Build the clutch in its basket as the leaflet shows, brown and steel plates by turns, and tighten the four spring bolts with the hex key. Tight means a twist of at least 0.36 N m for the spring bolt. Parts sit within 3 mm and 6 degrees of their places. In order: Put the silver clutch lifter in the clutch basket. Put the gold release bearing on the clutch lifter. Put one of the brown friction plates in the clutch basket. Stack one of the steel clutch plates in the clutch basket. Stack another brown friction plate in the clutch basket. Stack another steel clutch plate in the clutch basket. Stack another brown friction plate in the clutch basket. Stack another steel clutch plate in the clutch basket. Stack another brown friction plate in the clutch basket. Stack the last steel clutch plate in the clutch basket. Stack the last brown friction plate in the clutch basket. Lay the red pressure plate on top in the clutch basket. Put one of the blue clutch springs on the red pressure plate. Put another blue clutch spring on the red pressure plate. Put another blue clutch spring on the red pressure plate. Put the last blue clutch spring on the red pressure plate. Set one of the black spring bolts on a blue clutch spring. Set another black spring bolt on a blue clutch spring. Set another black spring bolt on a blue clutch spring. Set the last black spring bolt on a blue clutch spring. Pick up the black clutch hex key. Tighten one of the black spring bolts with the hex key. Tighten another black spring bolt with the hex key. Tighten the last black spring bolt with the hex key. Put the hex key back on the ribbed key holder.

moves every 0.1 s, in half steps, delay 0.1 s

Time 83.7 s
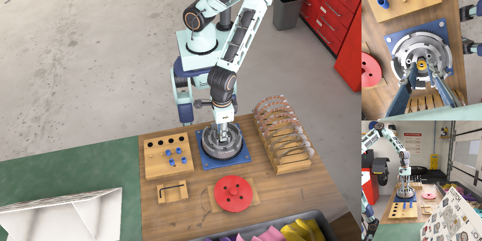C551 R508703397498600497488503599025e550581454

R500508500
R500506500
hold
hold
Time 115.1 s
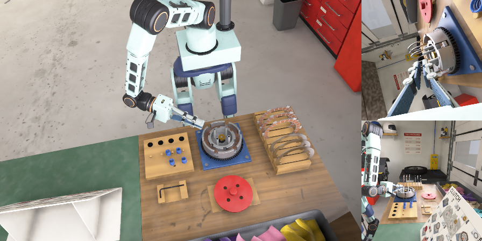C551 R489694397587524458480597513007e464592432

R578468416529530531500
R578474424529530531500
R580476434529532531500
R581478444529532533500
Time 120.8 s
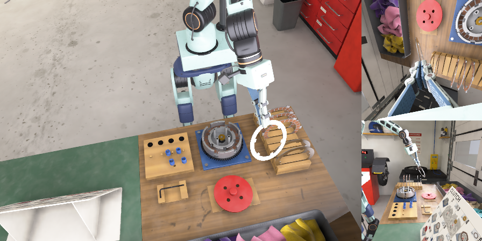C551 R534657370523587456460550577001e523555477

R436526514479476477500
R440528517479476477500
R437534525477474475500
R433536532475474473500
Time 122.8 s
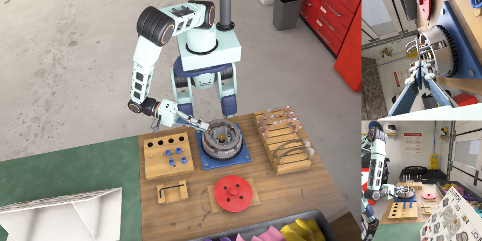C551 R493701397590518461483598508001e466602426

hold
R500504500
R500510502
R498514502
R498514500
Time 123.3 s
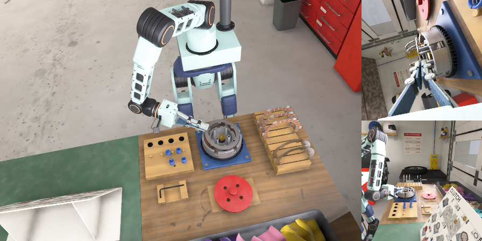C551 R493703398590518461483598508001e465603425

R500512500
R500508500
R502506500
R502504498
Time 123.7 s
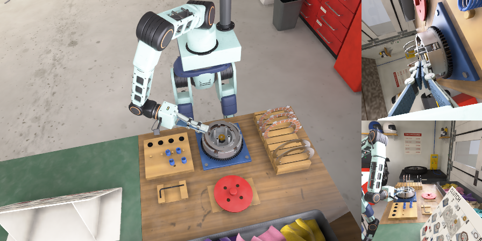C551 R493705398590518461484598508001e464606425

hold
hold
hold
R500500502500500500514
hold
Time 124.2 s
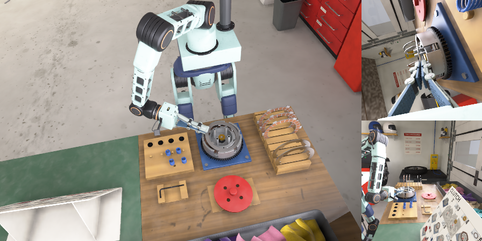C551 R493706397590518461483598508001e464606424

R498500502500500500506
R494500502
R486498506
R476494509e472496515
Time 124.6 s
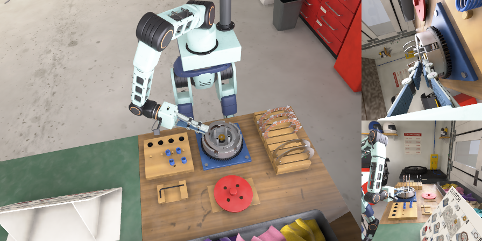C551 R492706398590519461483598508006e464606425

R474484509e467484523
R478466507
R496450492502502502500
R519436464510508508500
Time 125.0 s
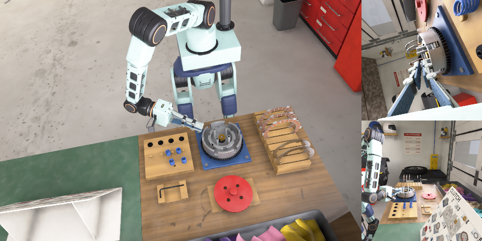C551 R487702400590518460483598508007e459602429

R542438437520514514507
R562452413526520521500
R570468408529524523500
R576470410533526525500
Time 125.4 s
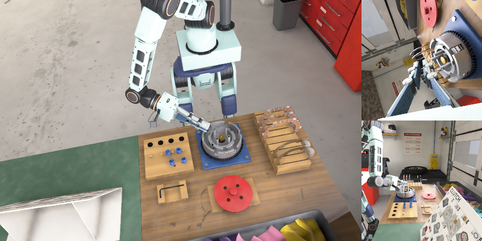C551 R495690388583533455475594522013e475583434

R580472424535528527500e617424563
R583474442535528529500
R583478462533528529500
R583478480533528529500
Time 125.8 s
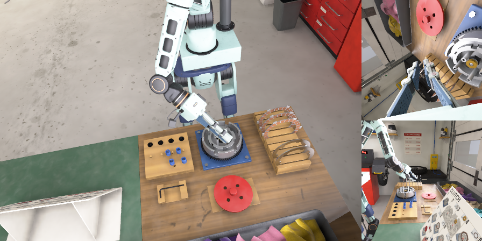C551 R511684373565560453465578552014e499567447

R580480498533528527500
R576482514531526525500
R571486526529526525500
R577488542529526525500
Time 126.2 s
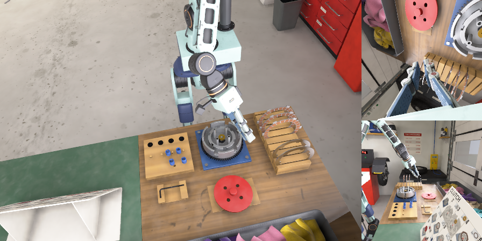C551 R528679373542582460464555575014e513559462

R579492558531526523500
R580494576533526525500e577506548
R580494592533526527500e579510550
R578494604531526525500e567512550
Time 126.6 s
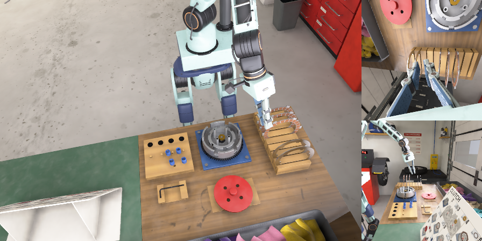C551 R545675386519595475472530591014e528558473

R571500608529524523500
R552526585524516517500
R535556561518512512500
R515562528
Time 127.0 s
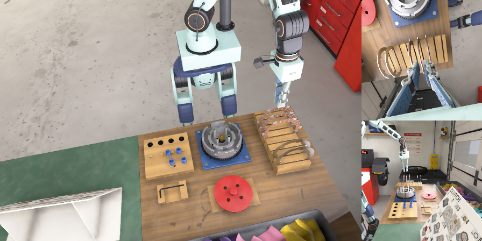C551 R560675408501600492485508599014e540561482

R506552510
R498534502502500500500
R498522500
R500512500
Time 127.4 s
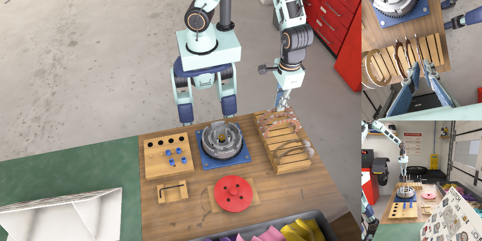C551 R562686412497600496487503599014e547565479

hold
hold
hold
R500500500500500498487
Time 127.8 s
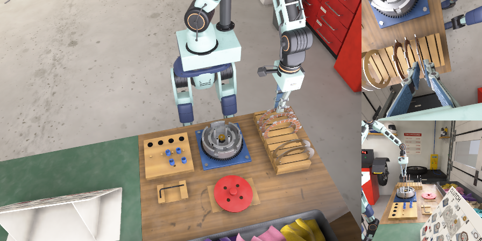C551 R562687412497600497487503599014e547566478

hold
hold
hold
hold
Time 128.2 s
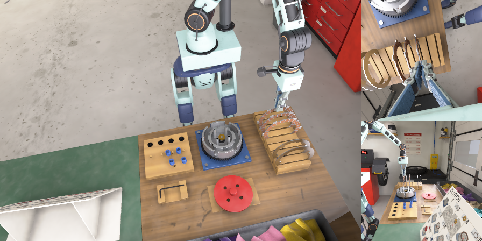C551 R562688412498600497488503599003e547565478

hold
R500488500
R500466500
R500436500
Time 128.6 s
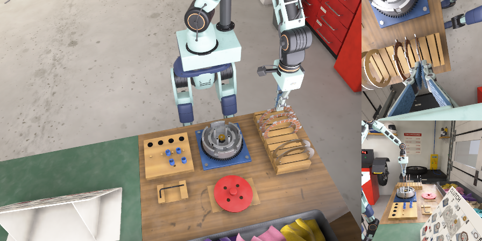C551 R562686412498600497488503599002e546565479

R500404500
R500384500
R498376500502500502500
R496384496
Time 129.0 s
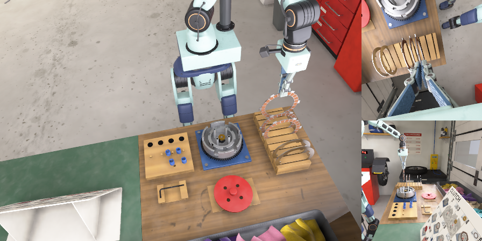C551 R562664412498600496487504599002e538559484

R492408492e480488510
R490430486
R490456486
R492478488
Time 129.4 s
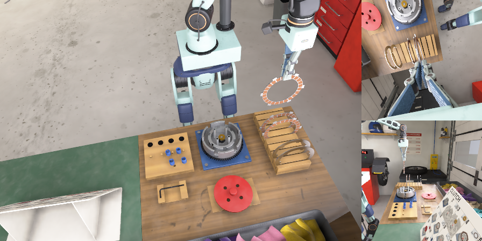C551 R560645410498600497488503599002e532556487

R496494494
hold
hold
R490502484494496496500
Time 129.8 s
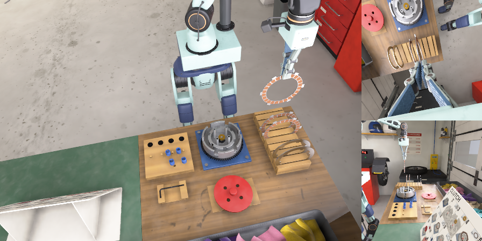C551 R559644409498600497488503599002e532556486

R477506463490492492500
R458512437482486486500
R444518419474482481500
R434520412471478477500
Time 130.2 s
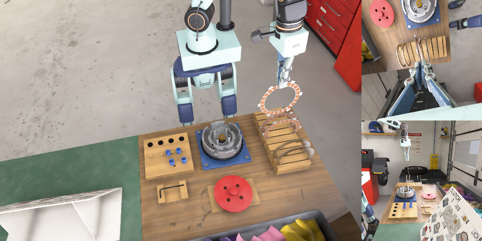C551 R553646398506599488480513597002e528555485

R426524408469476475500
R426528420467476475500
R424530432465474475500
R423532450465474475500
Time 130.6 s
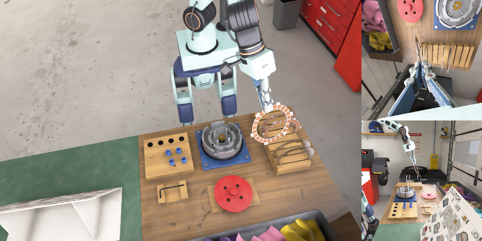C551 R538654379528591469468540586002e519553479

R427534466467476475500
R426538480467476475500e469514449
R428540494467476475500e474522433
R432542510467476475500
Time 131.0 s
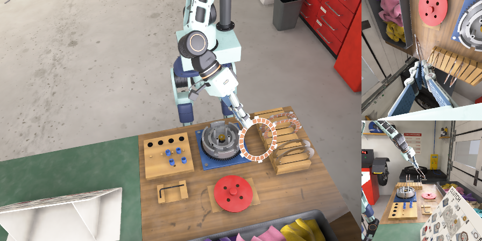C551 R522662371552573456464566566002e511555470

R431544524467474475500
R429546540467474475500
R433548552467474475500
R436550568467474475500
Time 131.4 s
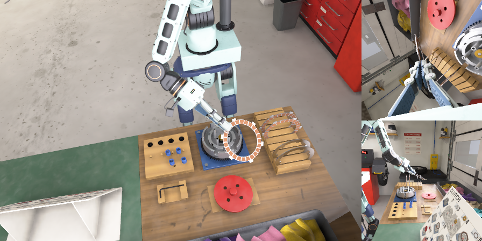C551 R507672377572549451469586540002e502563451

R438552581469476475500
R442558587471476477500
R450562581476478481500e389596453
R469568555484486488500e405582474
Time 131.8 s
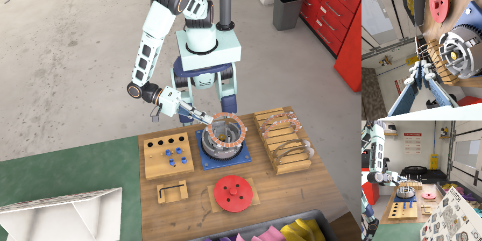C551 R495684393587524456480597514003e481582433

R485572530492492494500e424566488
R498562510e456548491
R500546502
R500530500
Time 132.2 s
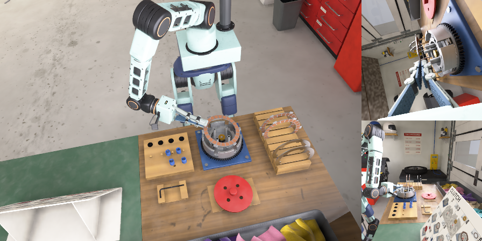C551 R492698398590517460485599508003e464598429

R500518500
R500508500
hold
hold
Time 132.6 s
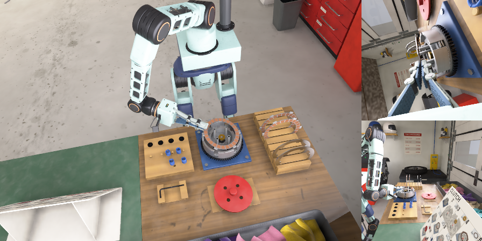C551 R492701398590518460484598508002e463601427

hold
R500504500
R500510500
R500514500
R500514500
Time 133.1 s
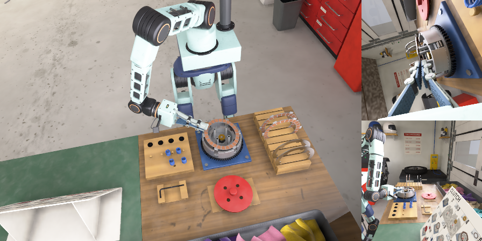C551 R493703398590518460484598508002e462602427

R500512500
R500510500
R502506498
R502504498
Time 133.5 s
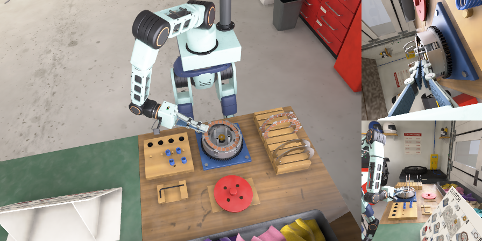C551 R493705398590518460484598508002e461605426

hold
hold
hold
R500500500500500500514
hold
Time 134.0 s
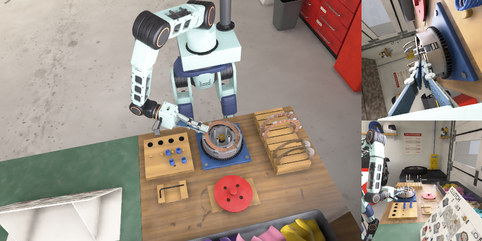C551 R493706398590518460484598508002e462605426

R496498502500500500504
R492500504
R484498506
R476494509
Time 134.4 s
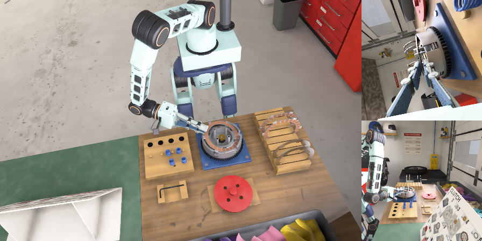C551 R492705398590518460484598508007e461605426

R476482511
R482464508
R502448492504504504500
R527436465510510512500e566410522
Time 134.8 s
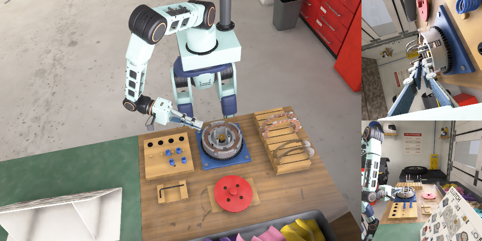C551 R487700400590519460483598509006e459602429

R551438441518518520508e599388530
R570456426525526527500e617388545
R576468420529530529500
R580474426529530531500
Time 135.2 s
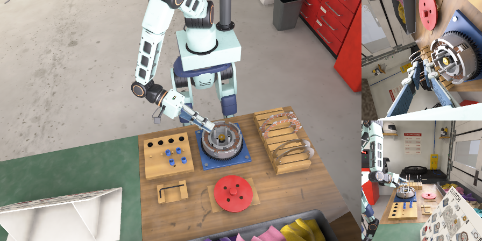C551 R498688387578540451470592527014e479580436

R582476432529532533500
R583478442529532533500
R581480452527530531500
R575482462525528529500
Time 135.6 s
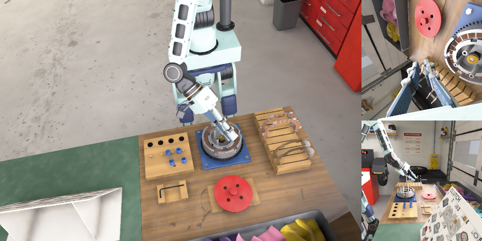C551 R515683375554567448460574554014e502562454

R573484468523526527500
R569486476519524524500e567496530
R563490479518522520500e580508518
R564492484520522520500
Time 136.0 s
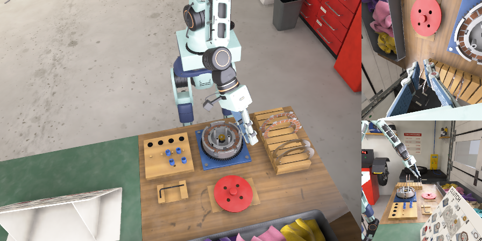C551 R530679370530583453459556572014e515558464

R570494490521524523500
R574494494523526525500
R584494500525528527500
R592496506527530531500
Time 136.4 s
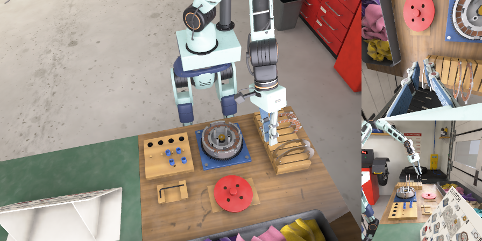C551 R545676368507593465465535587014e539565466

R598498516527530533500
R597502522527530531500
R583522524523526525500
R556552519518520516500
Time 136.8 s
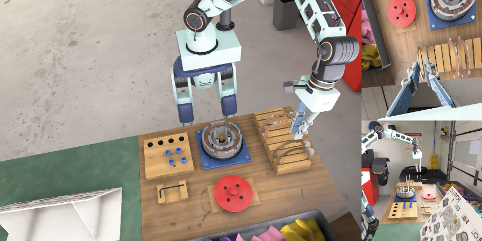C551 R566674373479597485480510597014e562585463

R528562511512512508500
R510556504
R502540500
R500526500e508514500
